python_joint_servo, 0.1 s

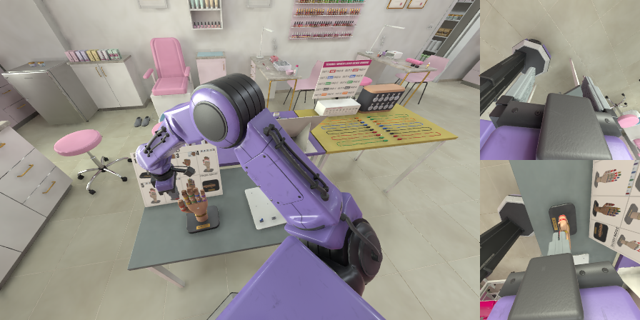R joints 135 -9 15 88 8 -55 -25, 537 -100 264, -1 0 -100, 87 -49 0, 1. L joints 123 113 79 132 34 148 -122, 298 440 369, 0 0 -100, 99 12 0, 94. Torso joints 843. Head -42 45. Camera 111 -54 801, 53 -47 -71, -67 -74 0
right.servo_j([2.358, -0.157, 0.268, 1.533, 0.147, -0.965, -0.428])
right.gripper.move(0.001)
left.servo_j([2.144, 1.968, 1.378, 2.306, 0.592, 2.586, -2.129])
left.gripper.move(0.094)
torso.move(0.843)
head.move(-0.733, 0.785)

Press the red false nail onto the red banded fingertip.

right.servo_j([2.338, -0.161, 0.263, 1.530, 0.138, -0.943, -0.435])
right.gripper.move(0.000)
